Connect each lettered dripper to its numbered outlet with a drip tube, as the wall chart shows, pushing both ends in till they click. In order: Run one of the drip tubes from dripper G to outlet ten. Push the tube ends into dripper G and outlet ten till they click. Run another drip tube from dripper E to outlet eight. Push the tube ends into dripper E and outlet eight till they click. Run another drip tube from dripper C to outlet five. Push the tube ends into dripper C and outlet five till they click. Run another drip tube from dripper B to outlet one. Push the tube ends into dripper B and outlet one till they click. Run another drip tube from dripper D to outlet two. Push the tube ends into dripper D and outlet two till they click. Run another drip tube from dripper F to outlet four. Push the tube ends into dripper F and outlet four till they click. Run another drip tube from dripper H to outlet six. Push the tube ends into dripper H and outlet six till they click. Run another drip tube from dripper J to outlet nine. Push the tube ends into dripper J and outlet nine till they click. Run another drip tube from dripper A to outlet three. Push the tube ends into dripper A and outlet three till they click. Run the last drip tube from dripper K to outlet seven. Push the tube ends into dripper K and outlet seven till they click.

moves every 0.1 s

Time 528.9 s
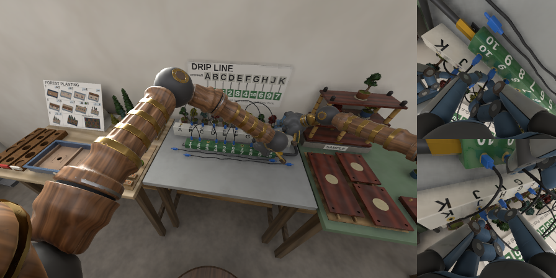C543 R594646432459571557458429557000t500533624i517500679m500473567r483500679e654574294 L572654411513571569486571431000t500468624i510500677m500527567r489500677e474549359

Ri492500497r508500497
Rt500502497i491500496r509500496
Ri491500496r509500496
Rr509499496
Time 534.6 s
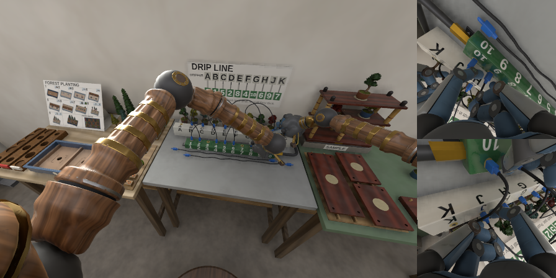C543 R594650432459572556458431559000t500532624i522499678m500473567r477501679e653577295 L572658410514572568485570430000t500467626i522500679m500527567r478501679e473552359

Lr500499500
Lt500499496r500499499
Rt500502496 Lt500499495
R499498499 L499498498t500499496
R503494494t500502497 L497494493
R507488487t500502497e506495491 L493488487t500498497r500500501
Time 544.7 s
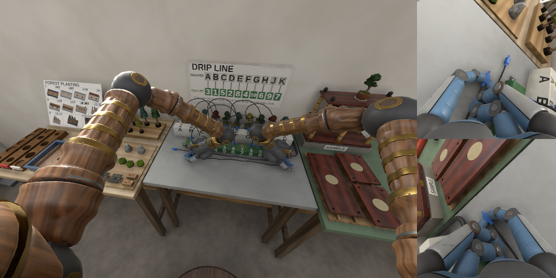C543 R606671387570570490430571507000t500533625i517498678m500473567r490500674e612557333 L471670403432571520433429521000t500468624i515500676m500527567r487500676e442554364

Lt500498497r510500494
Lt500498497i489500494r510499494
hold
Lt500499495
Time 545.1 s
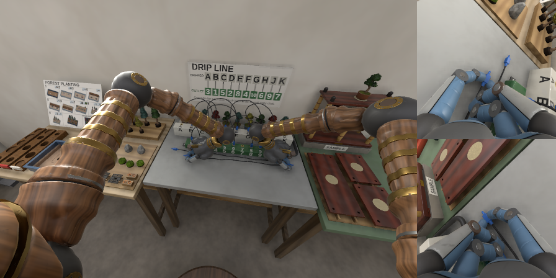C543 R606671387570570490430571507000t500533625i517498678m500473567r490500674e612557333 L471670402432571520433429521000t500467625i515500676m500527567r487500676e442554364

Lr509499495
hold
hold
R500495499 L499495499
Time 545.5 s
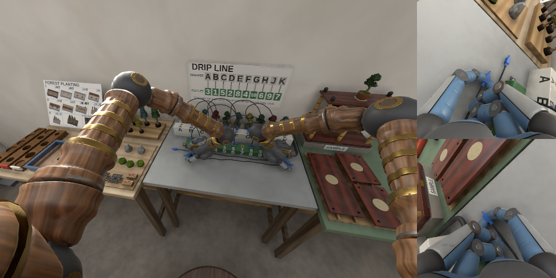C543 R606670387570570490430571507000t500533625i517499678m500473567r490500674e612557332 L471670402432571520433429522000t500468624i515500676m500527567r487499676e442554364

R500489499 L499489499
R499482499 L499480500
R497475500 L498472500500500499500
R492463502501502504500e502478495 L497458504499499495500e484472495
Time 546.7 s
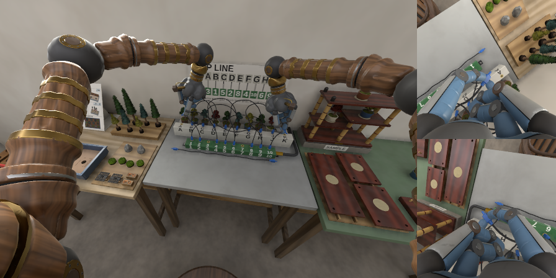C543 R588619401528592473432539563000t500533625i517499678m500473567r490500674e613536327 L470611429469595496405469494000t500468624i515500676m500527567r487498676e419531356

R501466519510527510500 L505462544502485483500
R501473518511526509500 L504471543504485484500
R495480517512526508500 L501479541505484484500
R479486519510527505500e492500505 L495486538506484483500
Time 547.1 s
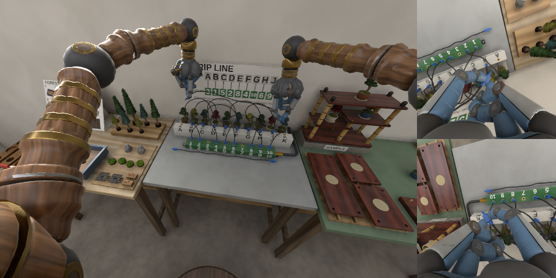C543 R585609410507598482460519590000t500533625i517499678m500473567r490500674e617534324 L472600447495600496405494470000t500468624i515500676m500527567r487498676e423535358

R462492520506528502500e474502515 L489493534507484483500
R445496519503527500500e462506522 L481498527508484484500
R437498515501526500500e457509525 L477502519509484484500
R434501512500523500500e455512523 L476504511509486486500
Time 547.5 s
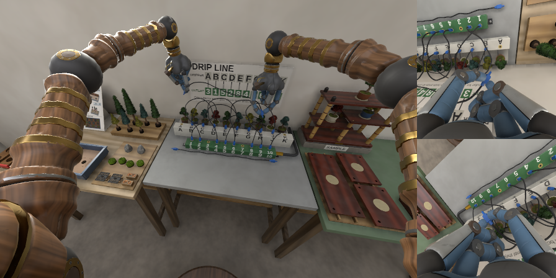C543 R561607418499599483499517599000t500533625i517499678m500473567r490500674e604534331 L466599459517598509416519450000t500468624i515500676m500527567r487498676e414539357

R435504509502518500500e457511520 L476506504509489487500e451509486
R435511505507510500500e468506513 L477513498509493487500e449514484
R437517502512503499500e479502507 L477519494508497488500
R438523498518500498500e489496502 L477525489508500488500
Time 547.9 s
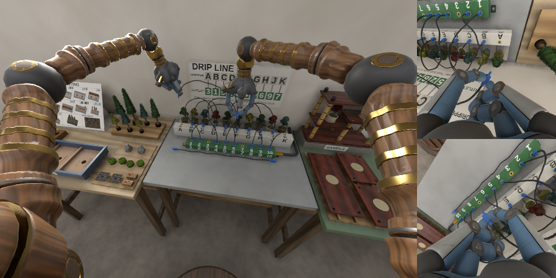C543 R533614422500600495513505599000t500533625i517499678m500473567r490500674e591535337 L456605459532592522425539446000t500468624i515500676m500527567r487498676e391543349

R440528494523500498500e494490499 L478530485509500488500
R443533489525500498500e492489498 L477535481509500488500
R446536486526499498500e484489500 L478537479508500488500
R454538485526499498500 L481539479508500488500
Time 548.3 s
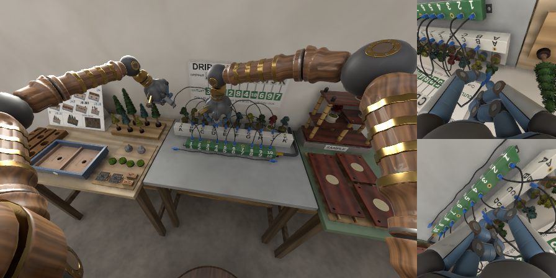C543 R508628419505595531513469594000t500533625i517499678m500473567r490500674e586529336 L447620452547582533434558452000t500468624i515500676m500527567r487498676e368557337

R463538485526499498500 L485539480508500488500
R475536486525499498500 L490536483507501489500e476550474
R487533489524498498500 L496531488506500492500
R495530492523498498500 L501528493504500494500
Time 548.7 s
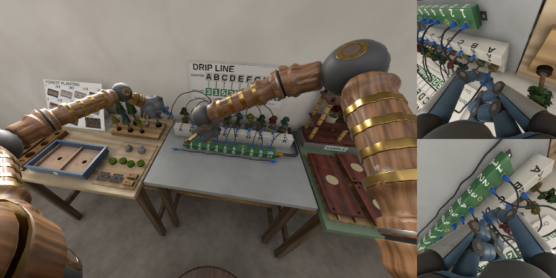C543 R499643416508578562510437577000t500533625i517499678m500473567r490500674e576530339 L444635447558570541443571459000t500468624i515500676m500527567r487498676e357576325

R499528498516499498500e491532511 L509527501
R502525504509499499500e501540511 L515524509501500499500
R503519508e506534508 L520518513
R504511509502500500500e505525505 L521511512
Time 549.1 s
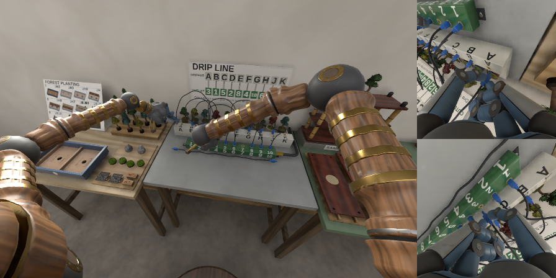C543 R499653419509570571509429570000t500533625i517499678m500473567r490500674e575542342 L450645451560569541444573460000t500468624i515500676m500527567r487498676e360585327

R502506507e503521504 L518506509
R502504505e504518503 L513503506
R501502502 L507501503
hold
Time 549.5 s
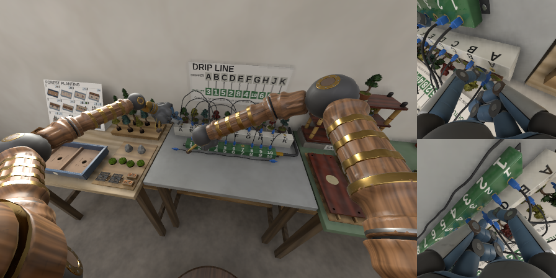C543 R499655421509570571509428569000t500533625i517499678m500473567r490500674e576548343 L455647454560569542444573460000t500468624i515500676m500527567r487498676e365586332

hold
R501499499
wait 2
R502499499 L502498499
hold
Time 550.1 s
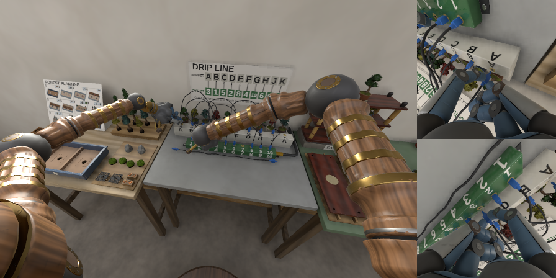C543 R499655421509570571509428569000t500533625i517499678m500473567r490500674e577549343 L455647454560569542444573460000t500468624i515500676m500527567r487498676e365586332

R502499498
L501498498
hold
hold
hold
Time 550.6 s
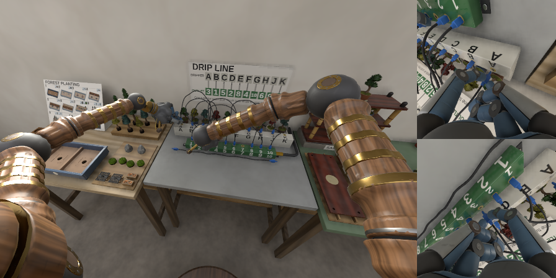C543 R500655421509570571509428569000t500533625i517499678m500473567r490500674e577548343 L455647453559569542444573460000t500468624i515500676m500527567r487498676e365586332

R501503499501500504500 L501502500
R502507499501500506500 L501504502
R502507499501500505500 L502504501
R501504499 L501503500
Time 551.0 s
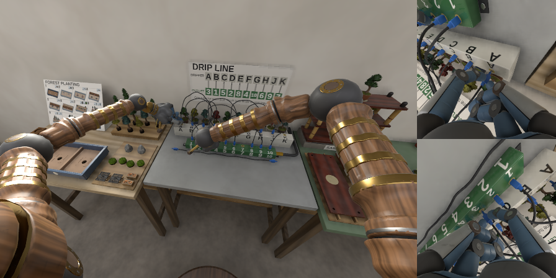C543 R500657421505569572513428568000t500533625i517499678m500473567r490500674e580552343 L455648454560569542444573460000t500468624i515500676m500527567r487498676e366587332

R500503498 L500504499
R500503499 L500504499
R501502499
hold
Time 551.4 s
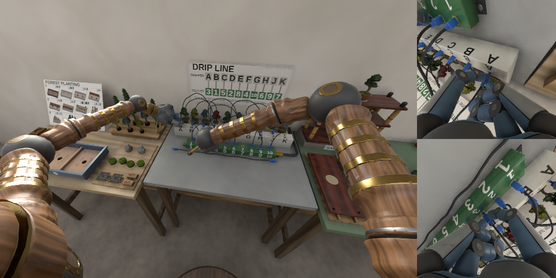C543 R500659421504569572514428568000t500533625i517500678m500473567r490500674e581553343 L455650455560569542444573460000t500468624i515499676m500527567r487498676e366589332

hold
hold
hold
hold
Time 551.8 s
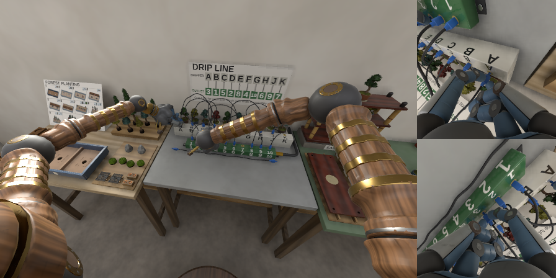C543 R500659421504569572514428568000t500533625i517500678m500473567r490500674e581553343 L455650455560569542444573460000t500468624i515499676m500527567r487498676e366589332

hold
hold
R502499501494500500500e497496500 L501500498500500501500
R503499503488500501500 L501501498501500501500
R502500503491500501500 L501502498e502500502
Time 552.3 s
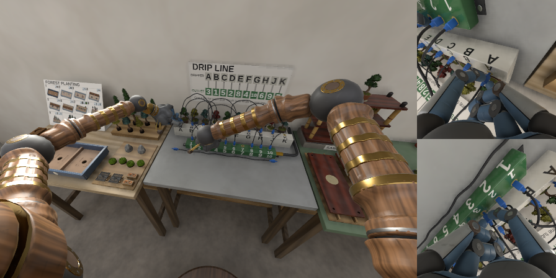C543 R500659422504575566514434574000t500533625i517501678m500473567r490500674e581551343 L455650454559569542444573461000t500468624i515499676m500527567r487497676e366588332

R501502500 L501503499
R501504499 L501503500
L501503499
hold
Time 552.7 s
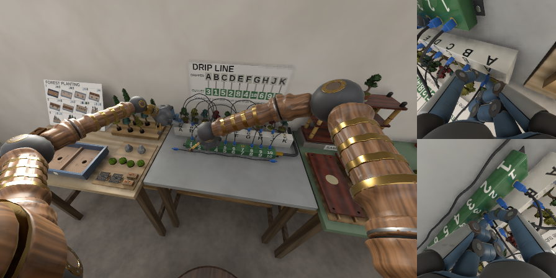C543 R500659422504577564514436576000t500533625i517501678m500473567r490501674e581551343 L455651455559569542444573461000t500468624i515498676m500527567r487497676e366588332

R501500500 L502500499
L502499499
hold
hold
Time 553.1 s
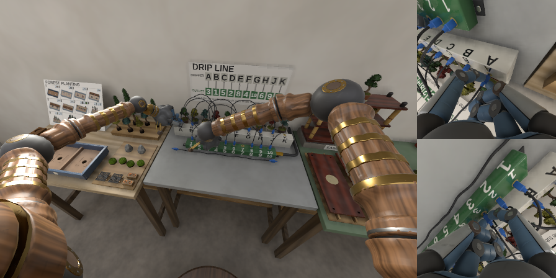C543 R500659422504577564514436576000t500533625i517501678m500473567r490500674e581551343 L455651454559569542444573461000t500468625i515499676m500527567r487497676e366588332

L501500499
Lt500498497i506500500r494500500
hold
Lt500499495
Lt500499495i506500500r494501500
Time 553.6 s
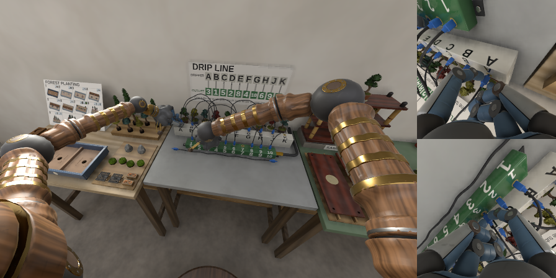C543 R500659422504577564514436576000t500533625i517501678m500473567r490500674e581551343 L455651454559569542444573461000t500468624i520499676m500527567r482497676e366588332

Lt500499495i504501501r493502501
Lt500498496i502501502r496502502
Li499501501r499502502
Lt500498497i498500501
Lt500498497i499500501r501501501
hold
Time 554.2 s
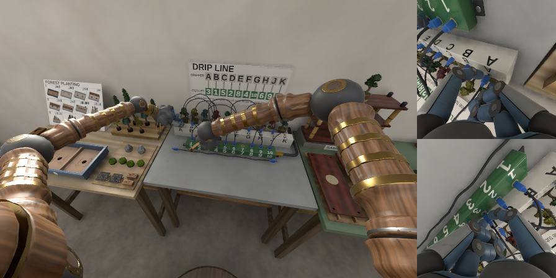C543 R500659422504577564514436576000t500533625i517501678m500473567r490500674e581551343 L455651454559569542444573461000t500467626i522500678m500527567r477500678e366588332

Li500500501
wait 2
Rt500501496i506500500r494500500 Lt500499496
Lt500499495
Rt500501495 Lt500499496
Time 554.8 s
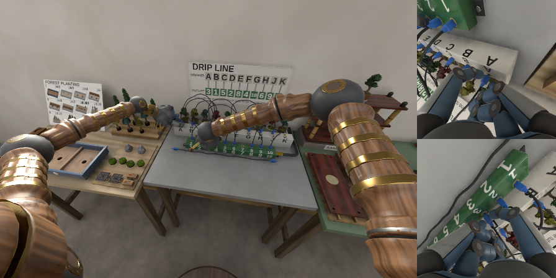C543 R500660422504577564514436576000t500533624i521501678m500473567r486500673e581551343 L455651454559569542444573461000t500467624i522500679m500527567r478500678e366588332

Rt500501496i505500501r494500500
R501499498t500502497i501500500 Lt500498497
Rt500502497i499500500r494500500
Rr493500501
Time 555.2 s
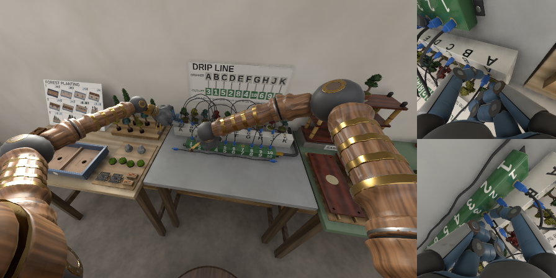C543 R500659422504577564514436576000t500533626i523501678m500473567r482500672e581551343 L455651454559569542444573461000t500467626i522500679m500527567r478500678e366588332

Rr491499503
Rr488499506
Rt500501496r488499505 Lt500499495
Rt500501495r488499505
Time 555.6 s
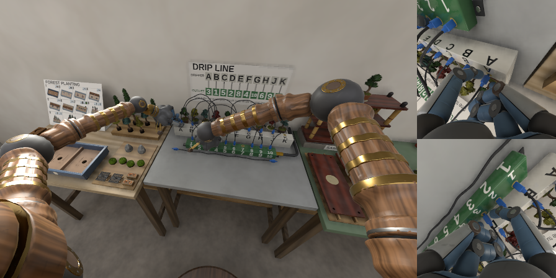C543 R500659422504577564514436576000t500533625i522501678m500473567r477500674e581551343 L455651454559569542444573461000t500467624i522500679m500527567r478500678e366588332

Rt500501496r489500505 Lt500499496
R503499500501500500500 L502497499
R502491501505500496500t500502497r491500504e490496501 L504489501499500501500t500498497
R501483502508499493500r492501504e485491501 L505482502498500502500
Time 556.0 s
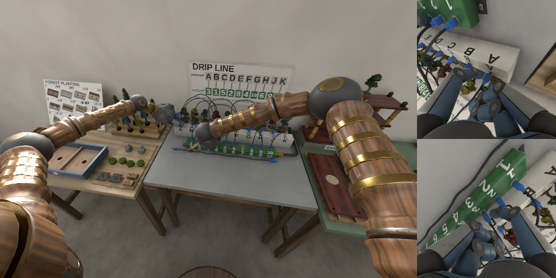C543 R500657422507574567511432573000t500533625i522501678m500473567r471499677e579550343 L456648455558570542443572460000t500467625i522500679m500527567r478500678e366586333

R500485502506499495500r496502503e489495501 L504486500
R500494500r503502501e495501501 L502494498
R500498499501500500500i500499500r506502500e497503501 L501498499
Rt500501496r506501500e497503501 Lt500499496
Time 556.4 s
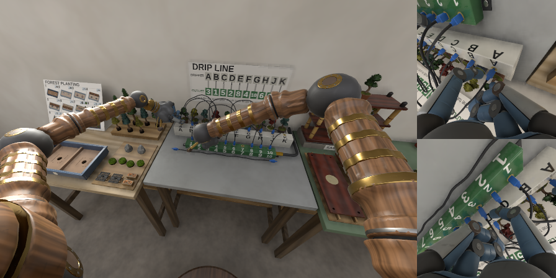C543 R500654423509571570509429570000t500533625i522500678m500473567r474500679e577548343 L456646455558571541442571459000t500467625i522500679m500527567r478500678e367583334

Rt500501495i500499501r505500500 Lt500499495
Rt500501496r503500500 Lt500499496
hold
Rt500502497r501500500 Lt500498497
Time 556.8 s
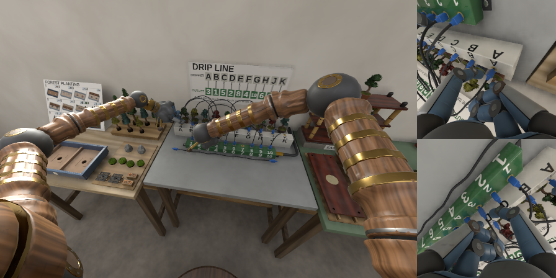C543 R500654423509571570509429570000t500533625i522500679m500473567r477500679e577548343 L456646455558570541442571459000t500467625i522500679m500527567r478500678e367583334

R500499498
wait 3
Rt500501496 Lt500499496
Rt500501495 Lt500499495
Rt500501496 Lt500499496
Li494500500r506500500
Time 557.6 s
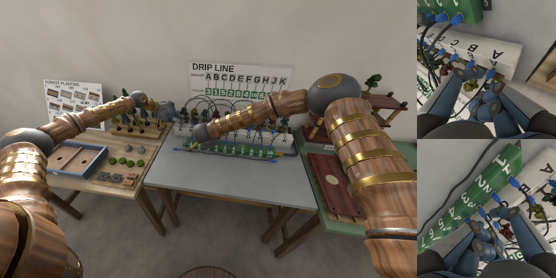C543 R500654423509571570509429570000t500533625i522500679m500473567r478500679e577548343 L456646455558570541442571459000t500467625i522500679m500527567r478500678e367583334

Rt500502497 Lt500498497
Li494500499r506500500
Li492500497r507500498
Li491500497r508500497
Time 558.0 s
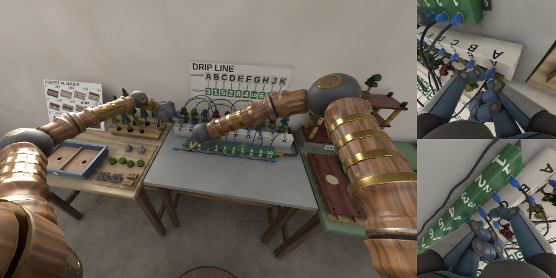C543 R500654423509571570509429570000t500533625i522500679m500473567r478500679e577548343 L456646455558570541442571459000t500467625i513500678m500527567r486500678e367583334

Li492500497r509500497
Rt500501496 Lt500499496i491500496r508500497
Rt500501495 Lt500499495i490500495r509500496
Rt500501496 Lt500499496i489501494r511500494
Lt500498497i488501493r512500493
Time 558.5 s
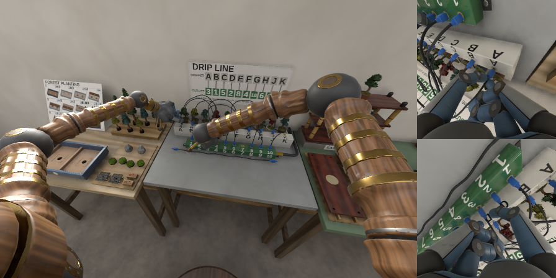C543 R500654423509571570509429570000t500533625i522500679m500473567r478500679e577548343 L456646455558570541443571459000t500467625i511500678m500527567r489500678e367583334

Rt500502497 Lr512501493
hold
Lt500499496
Ri494500500r506500500
hold
Rt500501496i493500499r506500500
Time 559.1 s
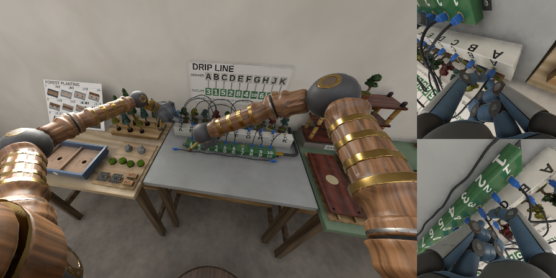C543 R500654423509571570509429570000t500533625i518500680m500473567r481500679e577548343 L456646455558570541443571459000t500467625i511500678m500527567r489500678e367583334

Rt500501495i491500497r508500498
Rt500501496i491500496r509500497
Ri491500496r510500496
Rt500502497i491500496r510500495
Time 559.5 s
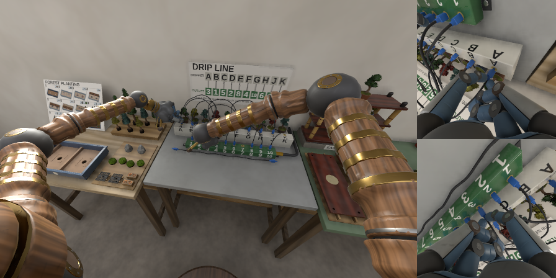C543 R500654423509571570509429570000t500533625i510500677m500473567r489500678e577548343 L456646455558570541443571459000t500467624i511500678m500527567r489500678e367583334

Ri490500495r511500493
Ri489500494r512500493
Rt500501496i488500493
hold
Rt500501495
Rt500501496
hold
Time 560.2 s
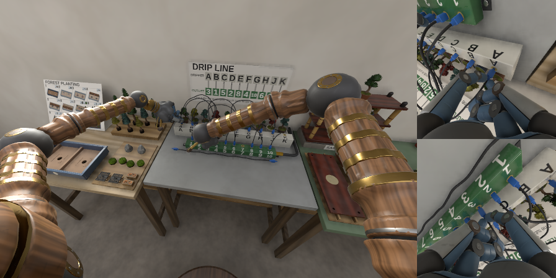C543 R500654423509571570509429570000t500533625i509500677m500473567r489500677e577548343 L456646455558570541443571459000t500467624i511500678m500527567r489500678e367583334

R501502499 L500502498500499500500
R500507498 L500507498
R500511498 L499511498
R501514498 L499513498
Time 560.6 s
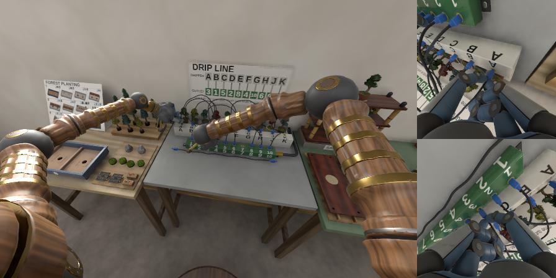C543 R499656423509570571509429570000t500533624i509504677m500473567r489504677e576550344 L456648455558570542443571459000t500467625i511497677m500527567r489497677e366585334

R501515498t500501495i489494493r512494493 L500514499
R501515498498500500500t500501496i488491493r512491493 L501514499
R502515499t500502497i488491493 L500514499t500499495i490507495r511506494
R502517498496500500500r512491493 L500515499498500501500i489509494r512509493
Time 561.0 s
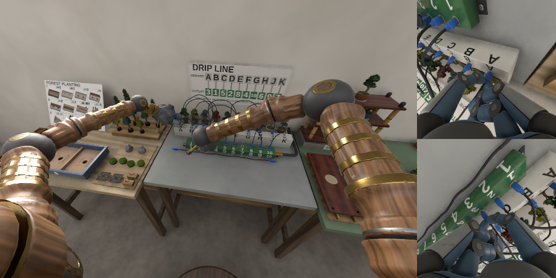C543 R499658423509570571509429570000t500532625i508506676m500473567r489506677e576552345 L455650456558570542443572459000t500467624i511493677m500527567r489493677e366588335

R502516499i488491493 L501514499i488509493r512509493
Rt500501495i489491493r512491493 L501513499t500498496i488509493r512509493
Lt500498497
Lt500498497i488509493r512509493
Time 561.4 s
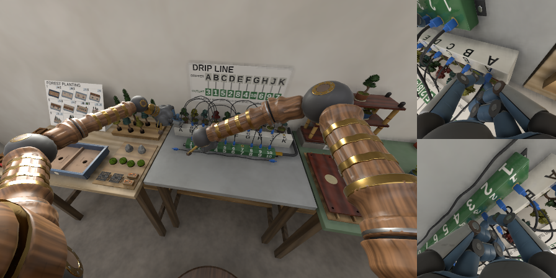C542 R499659423509571570509430571000t500532624i508508675m500473567r488507676e576553346 L455651456558570542444572459000t500467625i511491676m500527567r489492676e367588335

hold
L501511499
hold
hold
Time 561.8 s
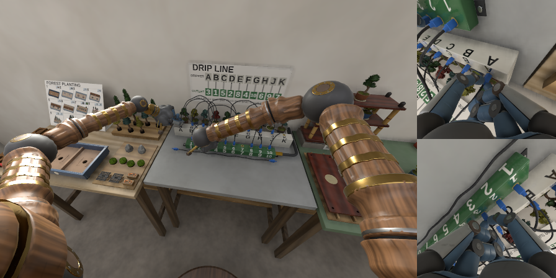C542 R499659423509571570509430571000t500532624i508508675m500473567r488507676e576553346 L455651456558570542444572459000t500467625i511491676m500527567r489491676e367588335

R503506502 L502503500498501502500
R503501504498501500500 L503497501
R503501504 L503497500
L501499499
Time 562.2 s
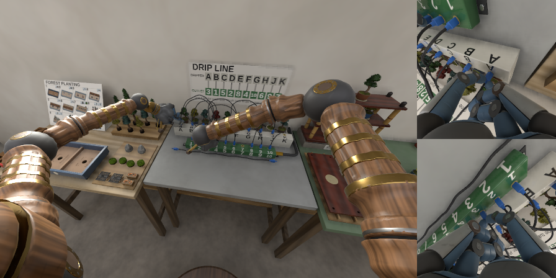C543 R499658423509572569509430571000t500532624i508503675m500473567r489502677e576552344 L456649455558571540442570458000t500467625i511496677m500527567r489496676e367587335

R503504500 Lt500499495i492507497r508507497
Li492509497r507509497
Lt500499495r508509497
Lt500499496i506505501r494505501
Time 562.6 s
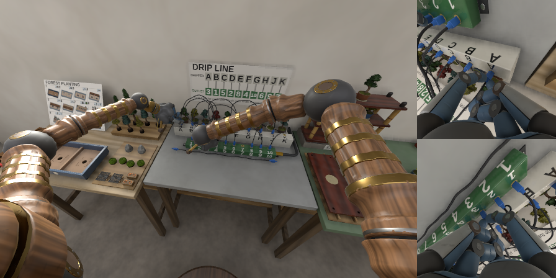C543 R499658422509572569509431571000t500532624i508502675m500473567r489501677e577552344 L456649455558571540442570459000t500468624i511499678m500527567r488500678e367586335

Lt500498497i506503501r494503501
Rt500501495i493496498r508498497 Lt500498497i506501501r494501501
Rt500502496i494493498r507496498 Li506496500r494497500
Rt500502497i494491499r507495498 Lt500499495i506497500r494497500
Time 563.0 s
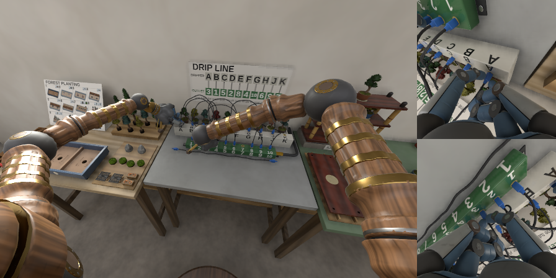C543 R499657422509572569509431571000t500532624i508502676m500473567r488502678e577551344 L456650455557571540442570458000t500467625i518500679m500527567r482501679e368586335

Rt500502497i493491497r509493496 Li506499500r494499500
Ri491491495r510493494 Li503501500r497500500
Rt500501495i488492492 Lt500499495i501501500
Lt500499496r501500500
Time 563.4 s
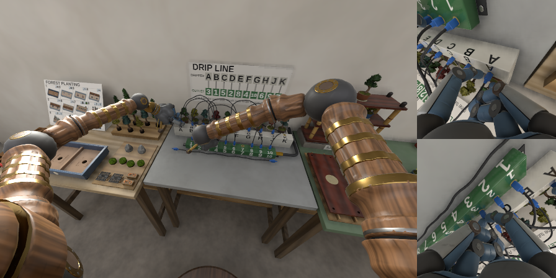C543 R499657422509572569509430571000t500533624i508501676m500473567r489500678e577551344 L456650455557571540442570458000t500468624i523500678m500527567r477499678e368586335

Li499500500
Lt500498497
hold
Lt500498497
hold
